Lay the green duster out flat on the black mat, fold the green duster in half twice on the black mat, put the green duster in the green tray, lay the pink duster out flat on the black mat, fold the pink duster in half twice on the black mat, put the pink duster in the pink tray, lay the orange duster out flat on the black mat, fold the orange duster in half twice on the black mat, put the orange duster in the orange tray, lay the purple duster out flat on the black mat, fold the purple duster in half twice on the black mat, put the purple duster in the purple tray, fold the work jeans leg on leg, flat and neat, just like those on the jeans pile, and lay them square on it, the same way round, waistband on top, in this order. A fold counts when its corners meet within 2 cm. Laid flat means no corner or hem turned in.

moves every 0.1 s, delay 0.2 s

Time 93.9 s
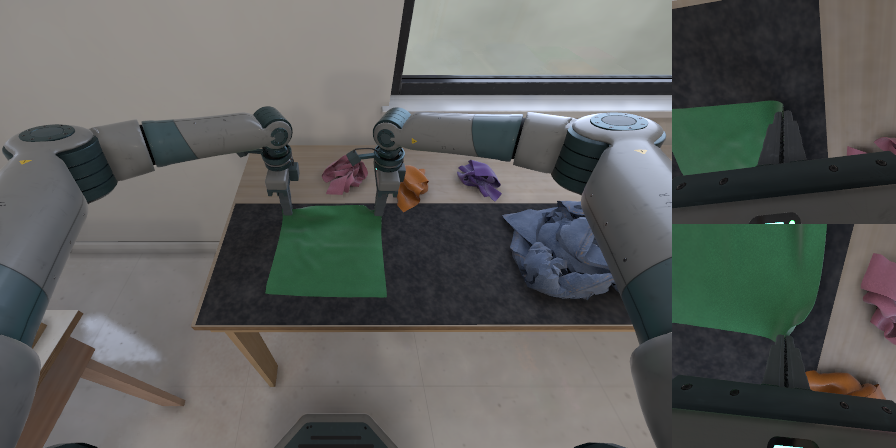C549 R530644386499600505500495600002e598558334 L465643385500600505500495600002e398562330 E500549

R497470469503501500500 L497473469503500500500
R498475466503500500500 L498475467503501500500e482485492
R498480465503500500500 L497478465503501500500
R498485463503500500500 L497483463503501500500
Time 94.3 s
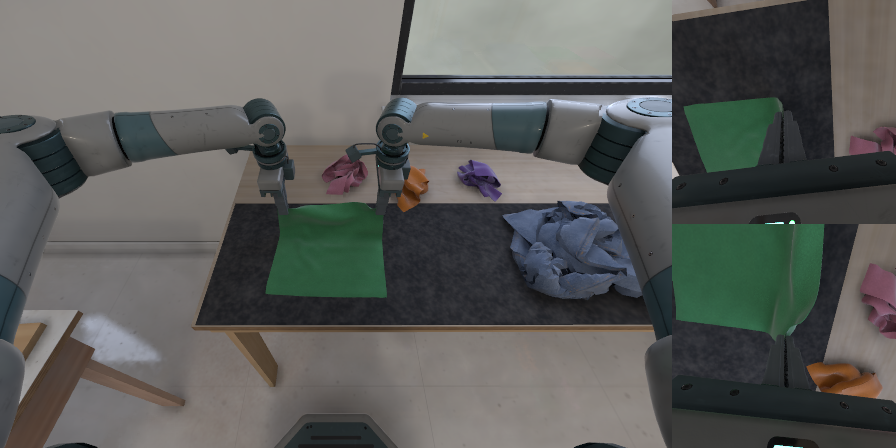C549 R529634377499600509501491600002e604552332 L464634376500600509501491600002e391557327 E500549

R497489462503500500500 L497488462504500500500
R497493460504500500500 L497493461504500500500
R496497459504500500500 L498497460504500500500
R496502459504501500500 L498502459503500500500
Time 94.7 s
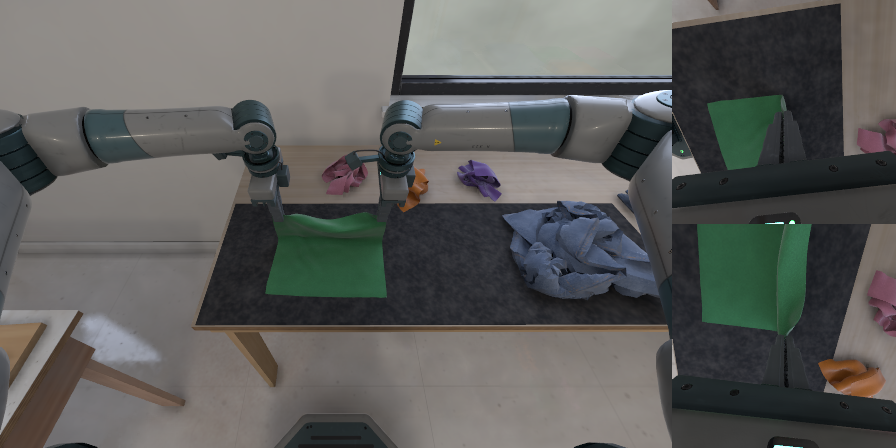C549 R528630366499599513501487599002e608550330 L463630365500599513501487599002e385554324 E500549

R497507460503501500500e504503498 L499507460503501500500e492504494
R497513461503501500500 L499512462503501501500
R498517463503500500500 L498516464504501500500
R498521465504500500500 L499520465504500500500
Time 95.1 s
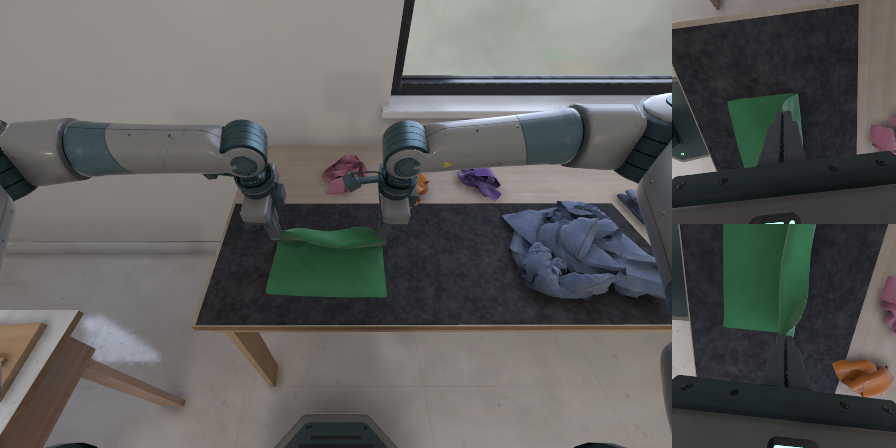C549 R527632353499599517502483599002e610551329 L463632352500599517502483599002e381555322 E500549

R499523469 L499524466504500500500
R498526471503500501500 L499527468503500500500
R499529473503500501500 L498530472503500500500
R499532474504500500500 L498532476503500500500
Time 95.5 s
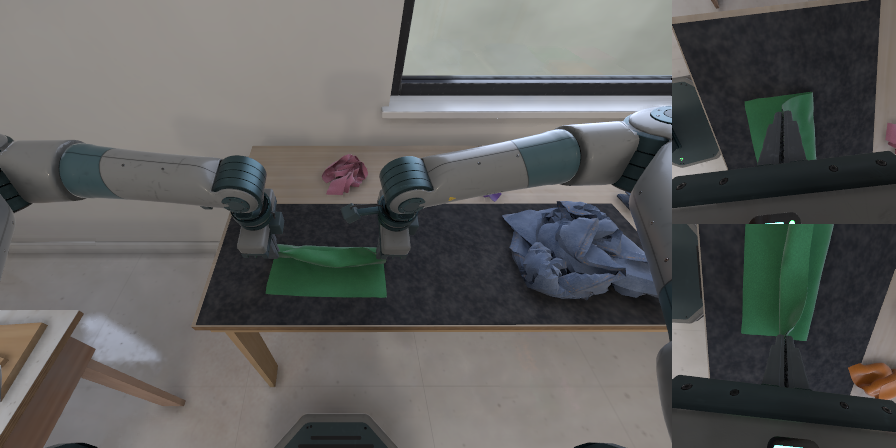C549 R526639343499598521502479598002e610556329 L462639342500598521502479598002e380561320 E500549

R499533477504500500500e494526501 L498532481503501500500
R499529482 L499528485503501500500e501521497
R499522487502501500500 L499521489
R499513492 L500512493502500500500
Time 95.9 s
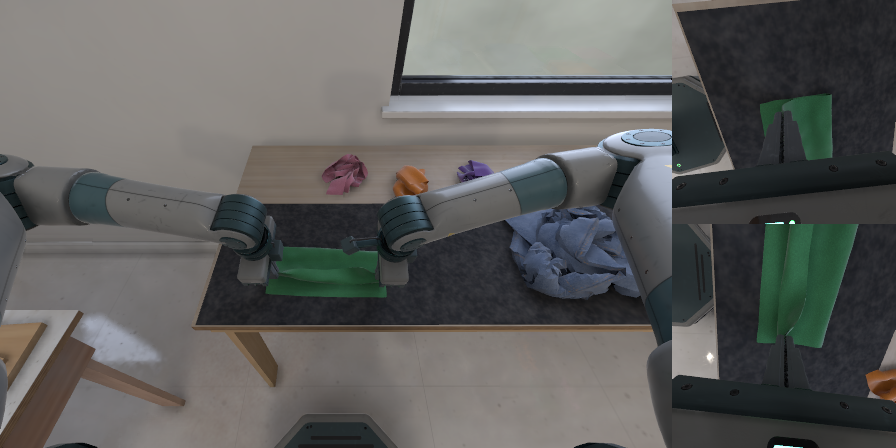C549 R526649336499597524502476597002e608564329 L462649336500597524502476597002e379568319 E500549

L500506496
hold
R500500499
hold
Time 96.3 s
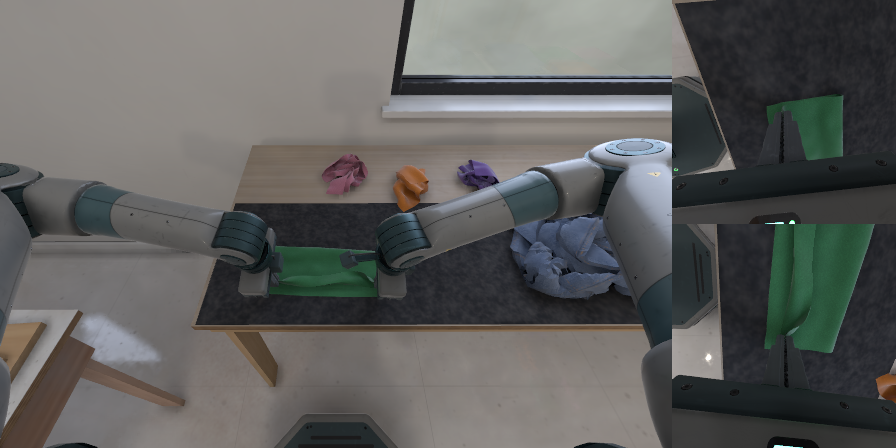C549 R526652334499597525503475597002e607567329 L461652334500597526502474597002e379571319 E500549

hold
hold
hold
R500499500
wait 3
R501491502 L501490503500500500500
R501482506499499500500 L501481507499500500500
R503471512498499500500 L501470512498500500500
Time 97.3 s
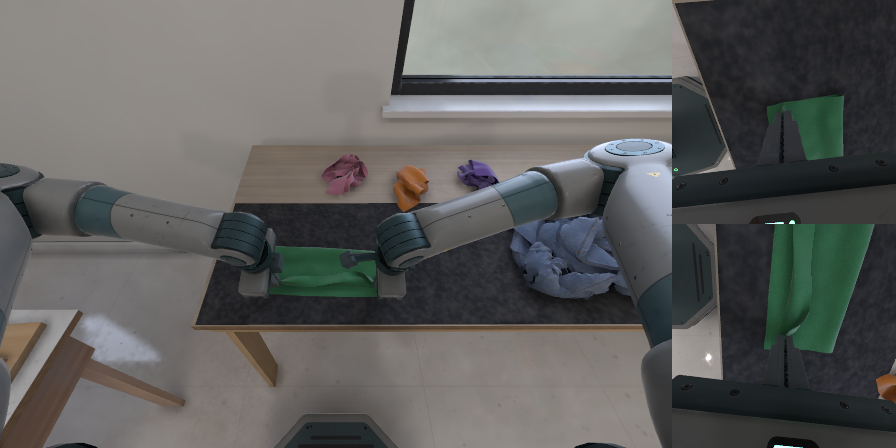C549 R526652335499597525503475597002e607566329 L461652334500597526502474597002e379570319 E500549

R504464517497499500500 L501464516497499500500
R503461522496500500500 L501461522496499500500
R502462527496500500500 L501461527496499500500
R501465531496500500500 L501465531496500500500
